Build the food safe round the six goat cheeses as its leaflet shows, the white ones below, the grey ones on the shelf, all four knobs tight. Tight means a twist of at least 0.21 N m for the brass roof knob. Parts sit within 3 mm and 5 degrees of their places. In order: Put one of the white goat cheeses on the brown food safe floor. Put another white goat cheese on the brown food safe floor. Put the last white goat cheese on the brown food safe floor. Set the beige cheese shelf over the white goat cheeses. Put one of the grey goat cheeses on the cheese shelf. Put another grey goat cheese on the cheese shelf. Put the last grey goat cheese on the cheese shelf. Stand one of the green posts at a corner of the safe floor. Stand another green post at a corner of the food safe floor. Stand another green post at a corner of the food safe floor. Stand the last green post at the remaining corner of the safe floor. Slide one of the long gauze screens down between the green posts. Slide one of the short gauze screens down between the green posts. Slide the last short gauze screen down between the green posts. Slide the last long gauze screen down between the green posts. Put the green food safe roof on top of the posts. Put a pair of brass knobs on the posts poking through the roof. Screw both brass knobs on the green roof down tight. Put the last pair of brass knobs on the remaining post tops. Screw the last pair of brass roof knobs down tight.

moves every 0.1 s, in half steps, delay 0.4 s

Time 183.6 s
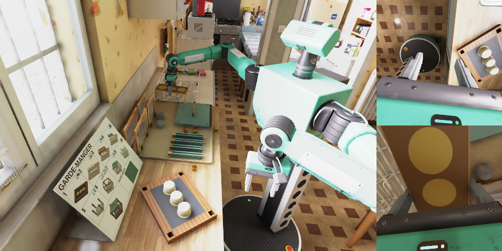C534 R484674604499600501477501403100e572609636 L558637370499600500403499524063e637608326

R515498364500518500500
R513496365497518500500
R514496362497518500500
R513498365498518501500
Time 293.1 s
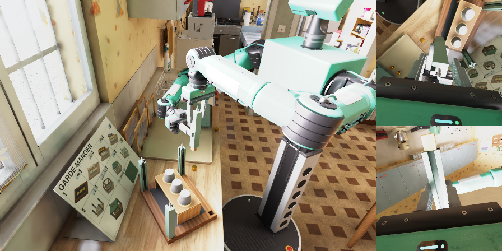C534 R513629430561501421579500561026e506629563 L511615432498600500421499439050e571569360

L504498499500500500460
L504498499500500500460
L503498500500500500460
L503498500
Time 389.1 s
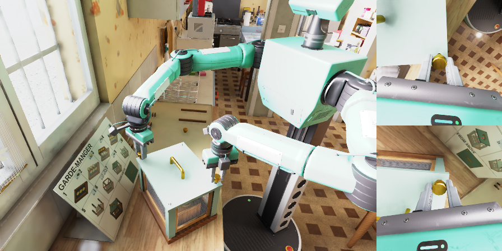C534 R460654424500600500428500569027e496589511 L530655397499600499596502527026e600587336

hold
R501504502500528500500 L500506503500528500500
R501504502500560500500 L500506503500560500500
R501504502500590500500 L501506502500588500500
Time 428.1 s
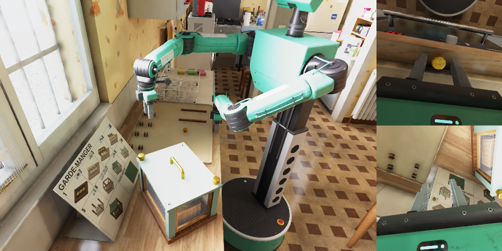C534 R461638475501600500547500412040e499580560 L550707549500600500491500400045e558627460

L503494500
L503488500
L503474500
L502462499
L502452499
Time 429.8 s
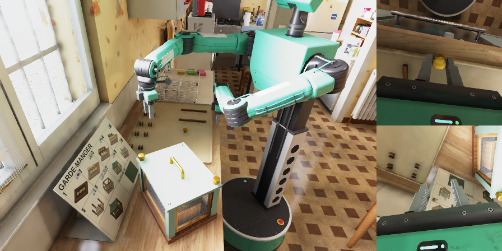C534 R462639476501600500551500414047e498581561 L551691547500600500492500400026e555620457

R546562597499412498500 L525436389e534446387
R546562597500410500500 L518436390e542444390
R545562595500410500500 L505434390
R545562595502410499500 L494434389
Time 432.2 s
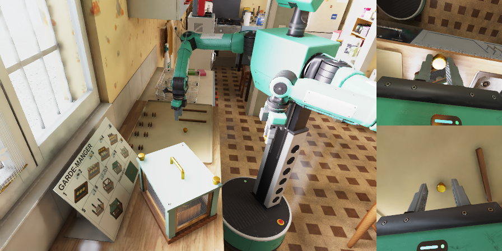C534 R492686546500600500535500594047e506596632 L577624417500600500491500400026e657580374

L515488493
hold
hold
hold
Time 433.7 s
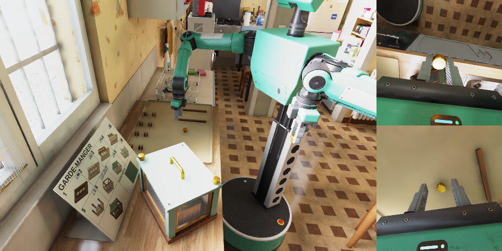C534 R492686546500600500535500594047e506596632 L592615407501600500492500400026e678582379

R550524479
R541536484
R526548491
R513554497498500501500
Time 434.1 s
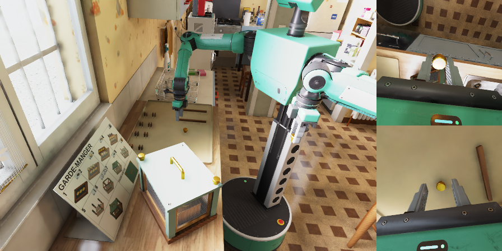C534 R494687545501600500534500594047e506597631 L592615407501600500492500400026e678582379

R506554501
R501548502
R501536502e496512485
R503524503e497510487
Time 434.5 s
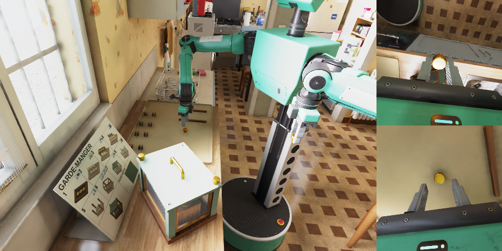C534 R503696541500600500534500594047e505603626 L592615407501600500492500400026e678582379

R501514502e498506491
Re499502496 L501496502
hold
hold
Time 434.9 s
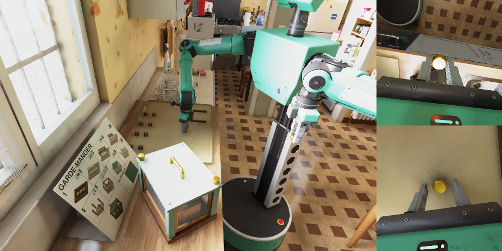C534 R503705541500600500534500594047e504606624 L592615407501600500492500400026e678582379

hold
R501498502500500500460
R501498502500500500460
R501500502500500500460
R501500502500500500490
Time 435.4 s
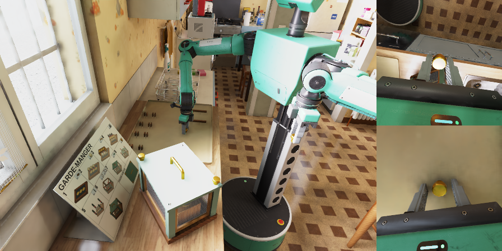C534 R503707541500600500534500594047e504607624 L592615407501600500492500400026e678582379

R501496502500500500490
R501490502500500500490
R500478503
R501464502
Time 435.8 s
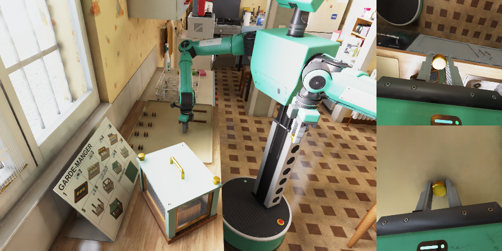C534 R503707541500600500534500594027e504607624 L592615407501600500492500400026e678582379

R503454503
R501446502
R501450502
R501462502
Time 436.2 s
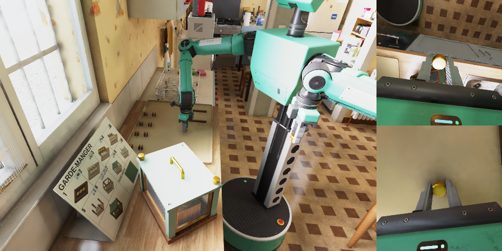C534 R503703541500600500534500594027e504605625 L592615407501600500492500400026e678582379

R501476502
hold
hold
hold
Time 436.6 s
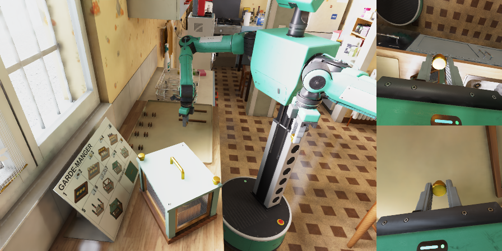C534 R503694541500600500534500594027e504601627 L592615407501600500492500400026e678582379

R500492487500494500500 L489502499501492502500
R499482470500488500500 L471506496501482502500
R494470445501478502500 L443512487500466500500e445488486
R492460424500470500500 L419518481499452498500e425484481
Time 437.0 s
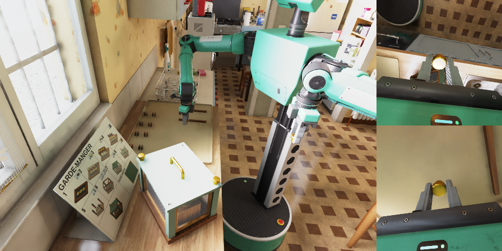C534 R503692541500600500534500594027e505600627 L592615407501600500492500400026e678582379

R491450401500460500500 L396524474500438500500e408482482
R491442388498454501500 L382528473500428500500e395484485
R492438383498452501500 L378528471498426501500
R493438384500452500500 L379528472498426501500
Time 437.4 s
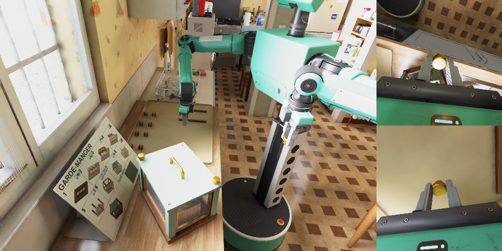C534 R502686531500600500520500598027e501599618 L581618404501600501514501401026e668580376

R493438384498452501500 L379528472498424501500
R493440384498454501500 L378528474498424501500
R490436384498452501500 L375528473498424501500e383496518
R490438384500452500500 L373528472498424501500
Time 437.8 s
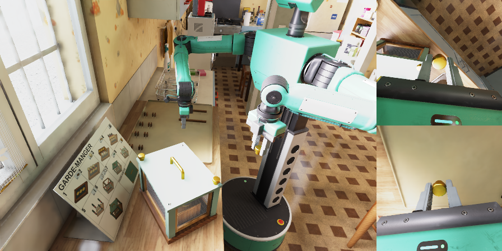C534 R500674506500600500485500599027e496594596 L555624398500600502563501422026e645578374

R490438384500452500500 L376528472498424501500
R491438385498454501500 L378528474498426501500
R491440385498454501500 L379526472497426500500
R493438387498454501500 L379526472498426501500
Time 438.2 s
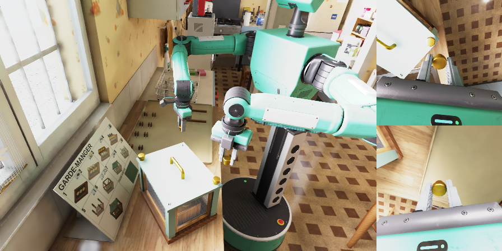C534 R497661481500600500452500588027e496589573 L528630391500600502594501467026e622577378

R493446400498456501500 L390524476498432501500
R493454415498464501500 L408520480498442501500
R496466441498474501500 L434512489498458501500
R498474463498484501500 L458506496498472501500
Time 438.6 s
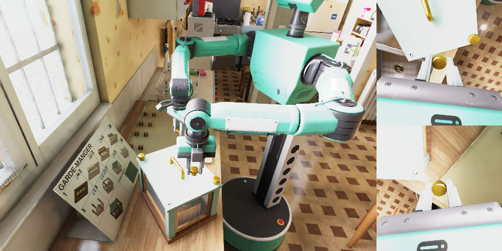C534 R495649455500600500425500566027e503585549 L502637385499600502598500520026e597580388

R499486486498492501500 L483502498
L497498503500496500500
hold
hold
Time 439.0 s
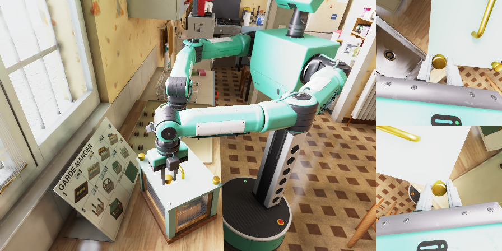C534 R494642441500600500413500550027e509583536 L487640381499600502587500549026e582583398

hold
hold
hold
R501498507 L502496506
hold
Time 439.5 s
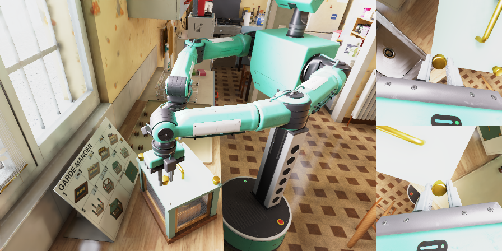C534 R494641440500600499412500548027e511582533 L486641381499600502585500552026e578583402

hold
L504496505
hold
R505500506 L506498501
R510504512 L509502495497500500500
R516512523 L514510486
R522522533501500502500 L519518476497500500500
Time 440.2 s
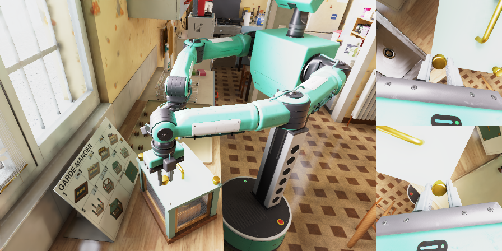C534 R494641440500600499412500548027e511582534 L486641381499600502585500552026e578583402

R525528537 L524524473497500500500
R523528531 L521524478497500500500
R515522521 L514520486497500500500
R507516512 L507514496
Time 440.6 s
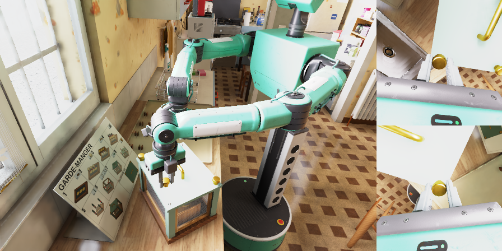C534 R496644443499600499412500548027e508583538 L487643379499600501585500552026e580584400

R504508507 L504506502
hold
R501498504
hold
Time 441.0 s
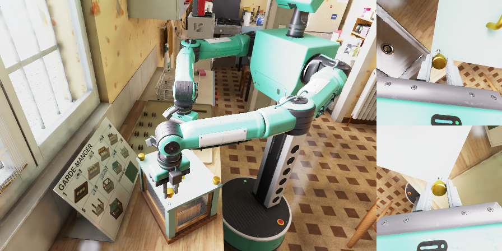C534 R499649448499600500412499548027e506585542 L490647374499600499585501552026e582586399

hold
R503500503 L501500504
R503506503 L501506504
R500514503 L502512506
R500518503 L503516503
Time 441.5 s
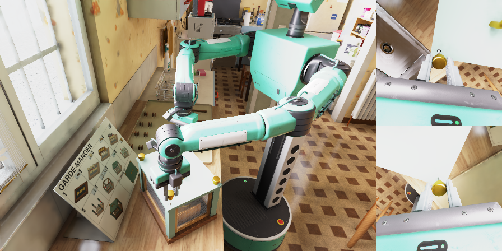C534 R500650448499600500412499548027e506586542 L490649373499600499585501552026e582587399

R500518503 L503516503
R503516503 L504516505
R503516503499500498500 L504514505
R503514503 L504510505
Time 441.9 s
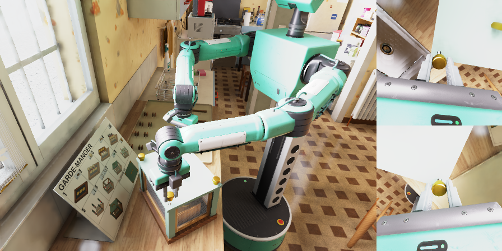C534 R499653448499600500412499548027e506587542 L490651374499600499585501552026e581588399

R501514504 L503508503
R501516504500500500500 L503510503500500497500
hold
hold
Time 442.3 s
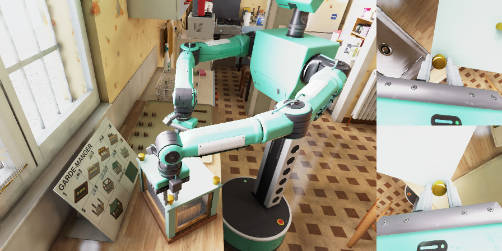C534 R499656448500600499412500548027e506589541 L490654374499600499585501552026e581590400

R501504504 L501500504
R503494503 L503492503
R504490505 L503488503
R506488508
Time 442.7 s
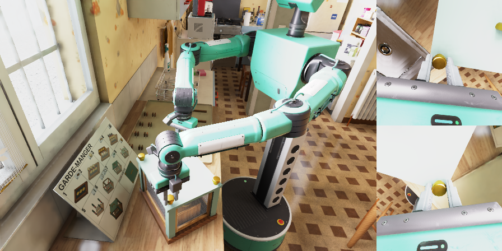C534 R499656448499600499412500548027e506589541 L490654374500600499585501552026e580590401

L505488506
hold
hold
hold
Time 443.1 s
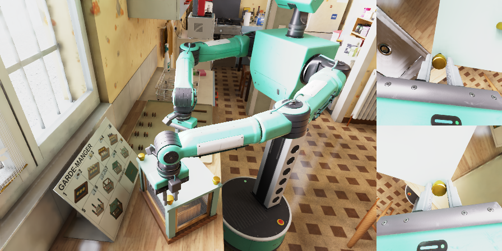C534 R499655448500600499412500548027e506589542 L490654373500600499585500552026e580589400

hold
R501498504
R502498506 L504498505
R502502506 L503500503
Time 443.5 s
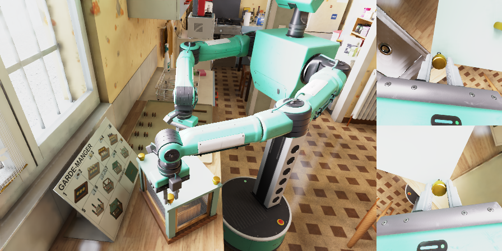C534 R500654449500600499412500548027e506588542 L490653373500600499585500552026e580589400

R501504504 L503502503
hold
hold
hold
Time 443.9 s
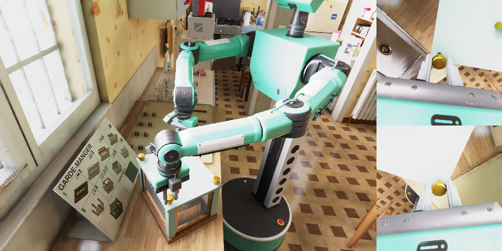C534 R500655449500600499412500548027e506588543 L490653373500600499585500552026e580589400

hold
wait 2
L504496505
hold
hold
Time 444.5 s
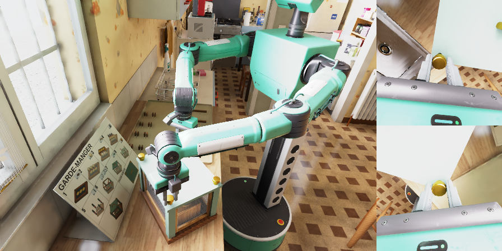C534 R500655449500600499412500548027e506589542 L490654373500600499585500552026e580590400

hold
L505498506
R501500504 L505500506
R503504503 L504504505
R503508503 L503506503
R503508503 L501506504
R503504503
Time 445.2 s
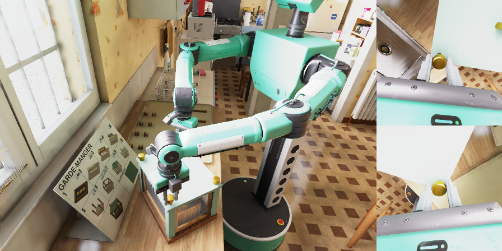C534 R500655449500600499412500548027e506589542 L490654373500600499585500552026e580590400

hold
hold
R503500503500528500500e504498489 L502498506500524500500
R503500503500560500500 L502498506500552500500
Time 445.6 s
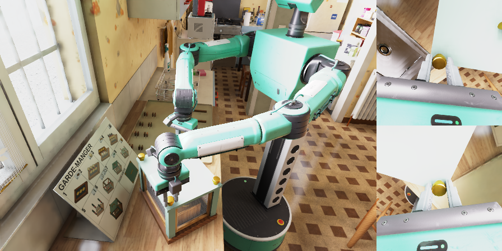C534 R500657449499600499412500548027e506590542 L490655373500600499585500552026e580590400

R503502503499588498500 L502498506500578500500
R503502503499606498500 L504500505500592500500
R503502503500616500500 L502500506500600500500
R503502503500618500500 L502500506502600499500
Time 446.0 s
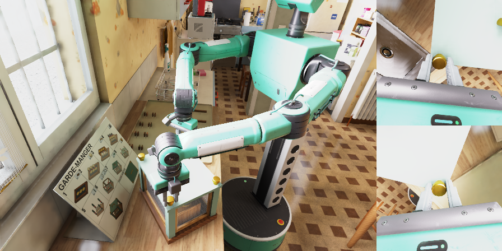C534 R500657449499600500420500560027e506589542 L490655373500600499591500542026e580591400

R503502503499618498500 L502500506502602499500
R503502503497618500500 L502500506500600500500
R503502503498618501500 L502500506500600500500
R503502503500618500500 L504500505502602499500
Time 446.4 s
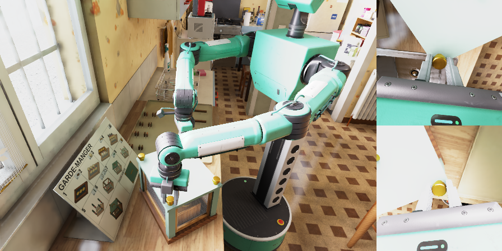C534 R500657449499600500483500599027e506589542 L490655373500600499597500476026e581591400

R503502503499618498500 L504500505502600499500
R503502503497620500500 L504500505500602500500
R503502503498618501500 L504500505500602500500
R503502503500618500500e504496492 L504500505502602499500e484498516
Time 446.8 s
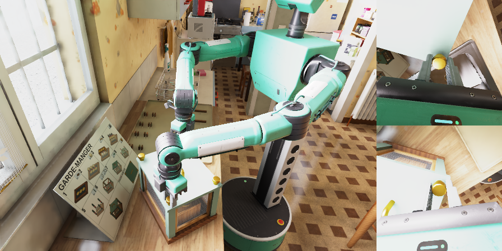C534 R500657449499600500563501578027e506588542 L490656373500600499556499417026e581591400

R503502503500618500500 L504500505502600499500
R503502503500618500500 L504500505500600500500
R503502503500618500500 L504500505500602500500
R503502503500618500500 L504500505502602499500
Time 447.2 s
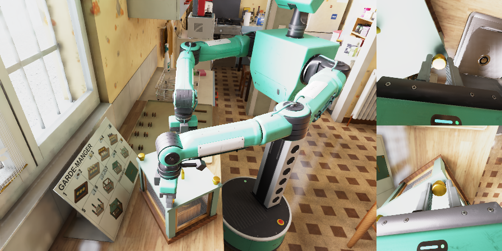C534 R500657449499600500600501492027e506587541 L490656374500600499476499403026e580591400

R503502503500618500500 L504500505502600499500
R503502503499616498500 L504500505500600500500
R503502503499618498500 L504500505500602500500
R503502503500618500500 L504500505502602499500
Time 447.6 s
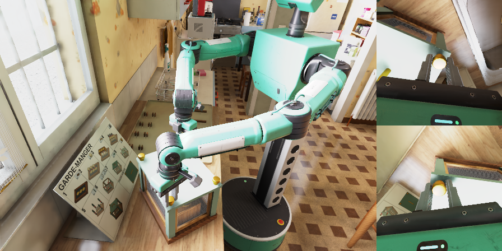C534 R500657449499600500560500420027e506587541 L490656374499600499417499444026e581591400

R503502503500618500500 L503500503502600499500
R503502503500618500500 L503500503500600500500
R503502503500618500500 L503500503499602498500
R503502503500614500500e503496495 L503500503499598498500
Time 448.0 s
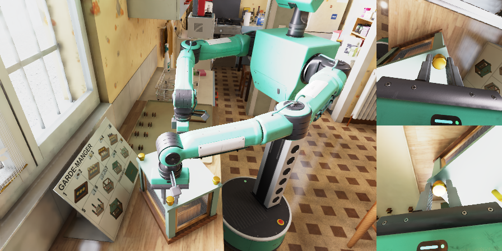C534 R499657449500600500479500402027e506586541 L490656374499600500401499514026e581591400

R503502503499598498500 L503500503500584500500
R503502503500576500500 L503500503500564500500
R503502503500544500500 L503500503500538500500
hold
